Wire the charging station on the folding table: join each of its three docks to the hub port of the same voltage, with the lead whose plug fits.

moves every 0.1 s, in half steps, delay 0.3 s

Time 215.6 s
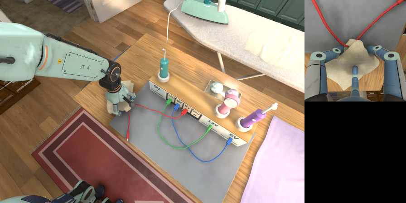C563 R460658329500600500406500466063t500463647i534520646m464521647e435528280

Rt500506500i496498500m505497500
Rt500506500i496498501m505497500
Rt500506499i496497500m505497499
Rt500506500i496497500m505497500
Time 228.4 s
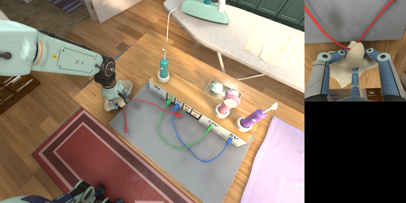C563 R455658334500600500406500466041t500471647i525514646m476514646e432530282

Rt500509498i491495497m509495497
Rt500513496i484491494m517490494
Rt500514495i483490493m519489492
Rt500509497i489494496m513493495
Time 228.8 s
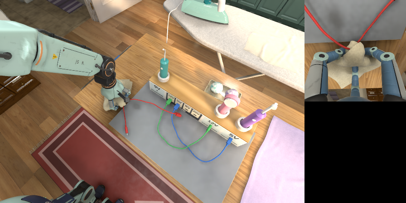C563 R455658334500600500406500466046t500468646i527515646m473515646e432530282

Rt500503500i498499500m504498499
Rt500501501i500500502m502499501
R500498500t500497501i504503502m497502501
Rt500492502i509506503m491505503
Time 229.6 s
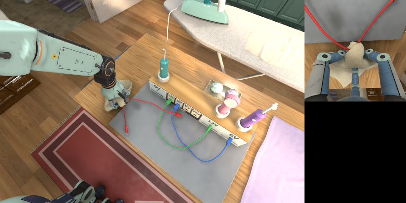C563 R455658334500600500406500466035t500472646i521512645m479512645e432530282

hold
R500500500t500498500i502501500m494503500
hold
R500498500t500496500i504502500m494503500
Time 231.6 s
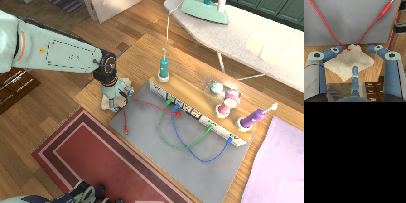C563 R460647329500600500406500466071t500457646i537522647m462522646e433520275

hold
hold
hold
hold
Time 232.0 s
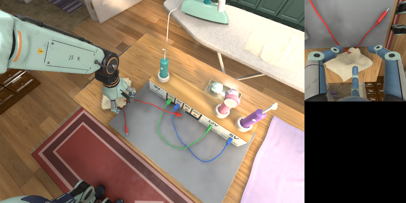C563 R462645327500600500406500466071t500457646i537522647m462522646e434519274

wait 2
R498504502503494493500
R497508505506486485500
R497508505505482481500
R497506507505484481500
R497508507507484481500
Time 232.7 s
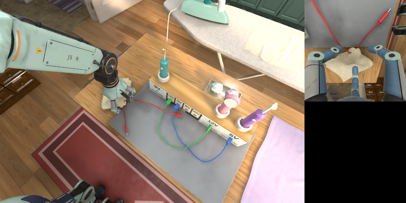C563 R462646328505600502408505461071t500457646i537522647m462522646e432519275

R497508505507482481500t500499500
R497506505507482483500
R497508507506484483500
R497514505504488485500
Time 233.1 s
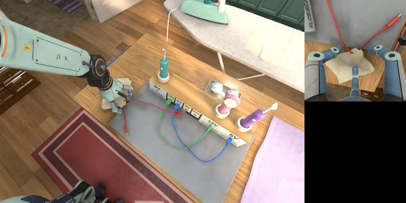C563 R461648329518598508415520450071t500457646i537522647m462522646e428517275

R496520503504492489500
R498526502
R500528500
R500518500500498500500
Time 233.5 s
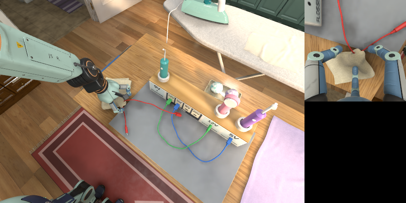C563 R461651330527595514423530444071t500456646i537522647m462522646e426518277

hold
R500500500500500500500
Rm499501500
hold
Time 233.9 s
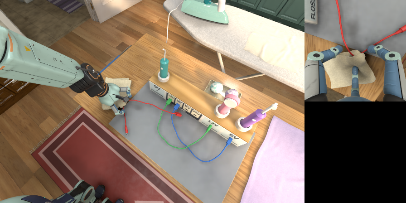C563 R461655330527595515424531443071t500456646i537522647m462522646e427521279

hold
hold
Rm500501501
hold
Rm500500501
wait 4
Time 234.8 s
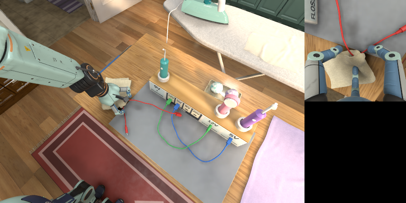C563 R461655330527595514424531443072t500456646i537522647m462522647e427521279

Rm500500499
hold
R502502502
R502506502
R502506500
R502506500
hold
R500506500
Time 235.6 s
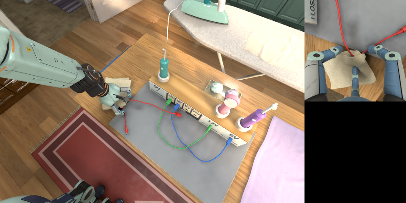C563 R461655330527595514424531443071t500456646i537522647m462522646e427521279

R500506500
R500506500m499500501
R500506500m499501501
R500508500
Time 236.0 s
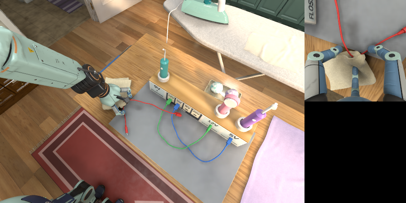C563 R461656330527595514424531443071t500456646i538522647m462521646e427522280

R502508502i501501500
R502510502i501502501
R502510502m499502501
R502512502
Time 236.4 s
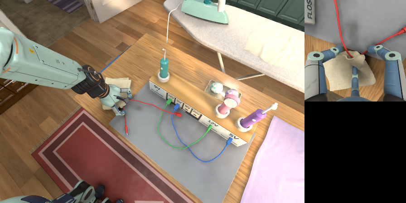C563 R461657330527595514424530443071t500456646i538521646m462521647e427523280

R502514502
R502514502i501503502m498503501
R502516502m498504500
R504518501i502504502
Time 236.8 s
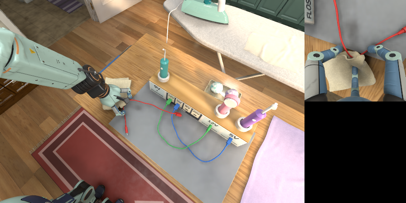C563 R461657330527595514424530443070t500456646i538520645m462520647e427523280

R505520503i502505502m498505500
R503500504500500500500i502506503m498506501
Ri502507503m499507501
hold
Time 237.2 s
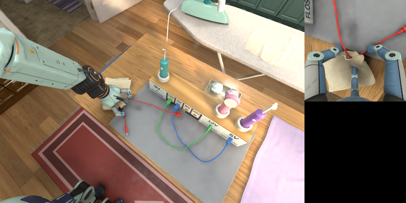C563 R461657330528595513424530443070t500456646i538519645m462519646e427523280

Ri502506501m498505501
hold
R502506500502500500500
Ri503506501m498503501
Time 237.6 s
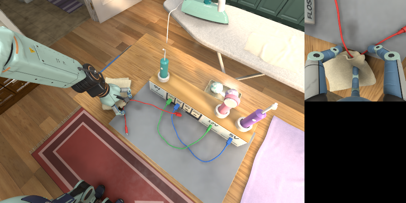C563 R461657330528595513424530443072t500456646i538521647m462523647e427523280

hold
Rm498502500
hold
R502508500502500500500m498501500
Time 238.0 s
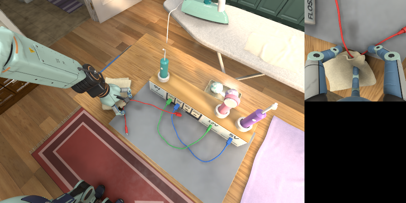C563 R461656330528595514424530443072t500456646i537522647m462524647e427523280

hold
R500510500500500498500i504505500
R500512502498500498500m498501500
R500514502495500497500m498501500
R500514502t500498500i506507501m496502501
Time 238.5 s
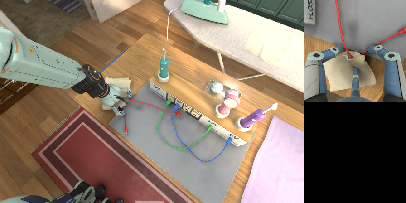C563 R461657330528595514424531443072t500456646i537522647m462523647e427523280

R501512504m495502501
R501512504500498500500t500497500i508509501m493503501
R501512504i508509501m492503501
R501512506502498500500t500497500i510510501m490505501
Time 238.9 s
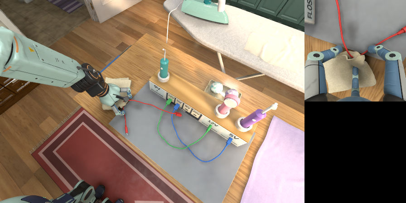C563 R461657330529595511424530442073t500455646i538522646m462522646e427524281

Rm489505501
R501512504t500496500i511510501m487507501
R501512504m487507501
R501512506502498500500t500496500i513511500m486508500
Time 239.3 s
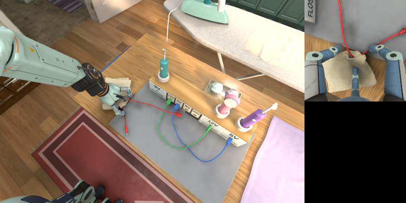C563 R461657331529595512425530441077t500452646i541524646m461522646e427524281

R501512506i513511500m486508500
R501512504t500497500i514511499m485509500
R500512502m487509500
R500512502502498500500t500497500i515512499m486510499
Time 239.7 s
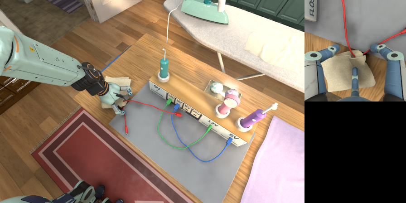C563 R461657332529595513426530440087t500448646i544526646m456524646e426524281

R500512502
R500512502t500496500i516512499m486510499
R500512502i516512499m488509499
R498512502t500497500i518512498m488510499
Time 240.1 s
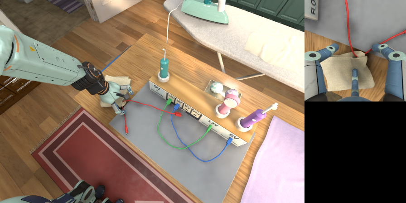C563 R461657333528595514426531440095t500445646i547528646m450527646e427524281

R498512502500498500500t500498500
R500512502t500497500i519513497m488509498
R500512502i519513496
hold
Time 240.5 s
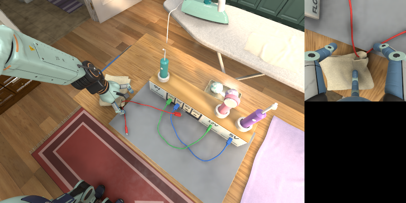C563 R460656334528595514426530440103t500442646i550529647m447531647e426524281

hold
Rm489506498
Rm489505498
Ri518511495
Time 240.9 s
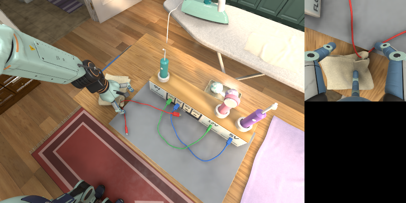C563 R460656335527595514427530439108t500439647i553531647m446533647e426524281

hold
Rm490504498
R500512498
hold
Rm490503498
R502512498
R502514498i515510496
R502516498497500496500m490503499
R502518498
R502520498t500498500i517511496m489503499
R502518498
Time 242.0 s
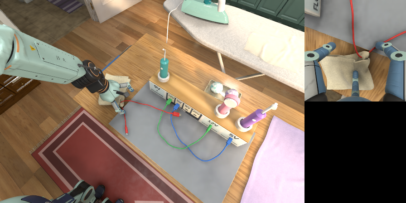C563 R460657335528595514427530439108t500439647i554531646m446532646e426524281

R500518500t500497500i518512496m488505499
R500518502499500496500m487505499
R500518502499498496500t500497500i519513496m485507499
R500518502i519513495m484507498
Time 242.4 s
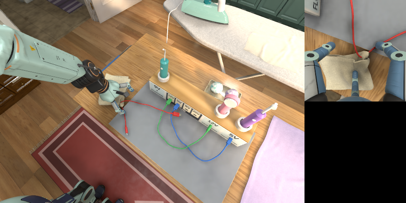C563 R460657335527595514427530438110t500437647i555531646m446531646e426524282

R502518502500500498500t500496500i521514495m481509498
R502518502m480509497
R500518502500500498500t500496500i522514494m478511496
R498520502t500498500i522514493m477511495
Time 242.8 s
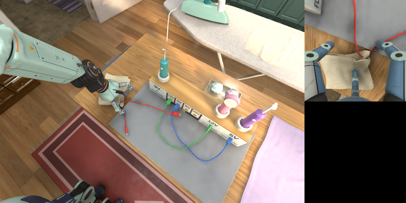C563 R459656336527595515428530437113t500434647i557533647m447531647e426525282

R500520502499498496500t500497500i523515491m475512493
R500520502i523515491m474513492
R500520502502500498500i523515490m472514491
Rm471514490
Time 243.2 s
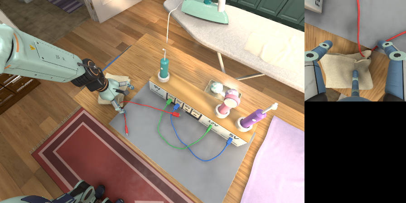C563 R459656337527595515429530436118t500430647i559534648m446532648e426525282

Ri523514490m470515489
R500520498499500496500i523514490m470515489
Rm469515488
Ri523514489m468516487
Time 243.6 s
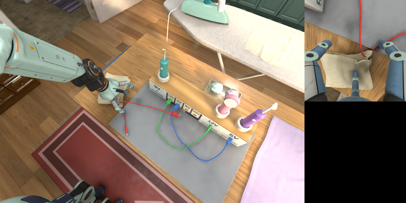C563 R459656337526595515429530436122t500429647i561536647m444533648e426525282

Rm468516486
Ri524514489m467516486
Rm467516485
Ri524513489m467516485
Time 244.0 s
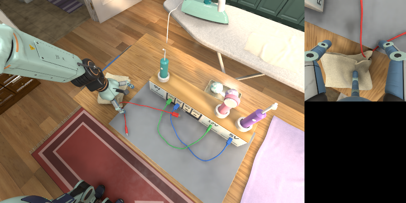C563 R459656337526595515429530436123t500429647i560536647m443533648e426524282

Ri525513489m467517484
Rm467517484
Ri500499500
Ri483490507m491510493
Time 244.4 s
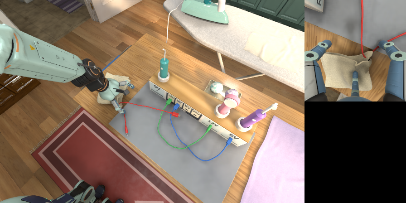C563 R459657336526595515429530436141t500429647i573543643m430536645e426525282

Ri481489508m503503501
Ri483491507m510499506
Ri483491506m516497508
Rt500501500i482491506m521495510
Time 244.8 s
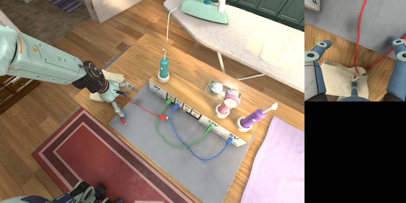C563 R459658336526595515429530436142t500428647i575542642m410548634e426525282

Rt500501500i481492505m525493511
Rt500501500i481492504m527491511
Rt500499500i481493504m529490510
Rt500499500i483494503m529490509
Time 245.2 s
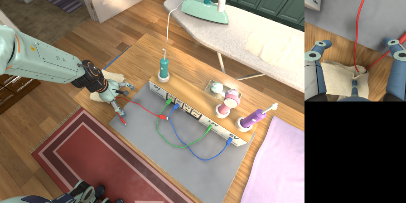C563 R458657336526595515429530436142t500429647i568537645m418545638e426525282

Ri484496503m528490508
Rm527491507
Ri487498502m525492505
Ri488499502m523493504
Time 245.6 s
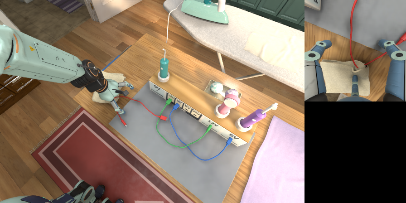C563 R458657336525595516429529436130t500429647i561533647m432538644e426525282

Ri489499502m521495503
Ri490500502
Rm514499502
Ri491501502m512500502
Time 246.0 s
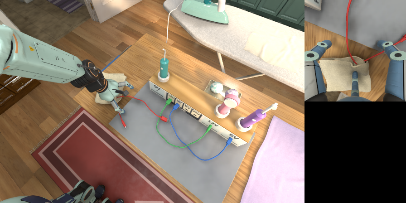C563 R458656336525595516429529436120t500429647i559533647m443532648e426524282

Ri492501501m510501502
Ri492502501m509502502
Ri493502501m507503502
Rm506503501
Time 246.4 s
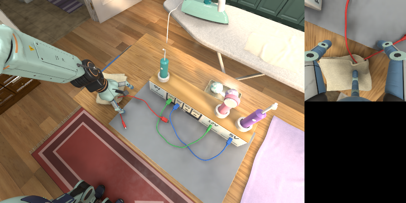C563 R458656337526595516429530436120t500429647i559534648m445532648e426524282

Ri494502501m505504501
Ri495502500m504504500
Ri495503500m502505500
Ri496503500m501505500
R504516501i497503500m500506500
R504512501499500496500m499506500
R502506502502500498500i498503500m499507500
R500500502499502496500i499503500m498507500
R500496502497502494500t500504500i499500500m499503500
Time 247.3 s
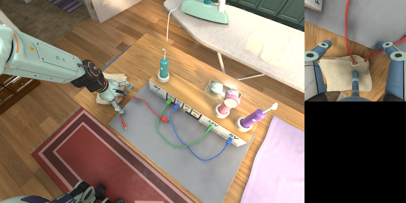C563 R459656337525595516429530436121t500429647i558535647m443533647e426524281

R496496503493500493500t500507501i495494501m504496500
R494498501491500491500t500512501i489490501m511491500
R494502501493502493500t500504500i499497500m501498499
R494504501496502499500i500499500m501499500
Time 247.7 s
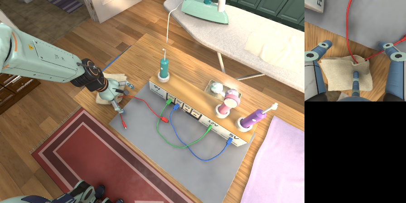C563 R459655337527595514429530436118t500432647i556535647m443535648e425524281

R494504501t500505500i494496500m507496501
R494504503498502500500t500502499i498498499m502499499
R494504503496502501500t500503499
R496504501t500503500i498499500m504498500
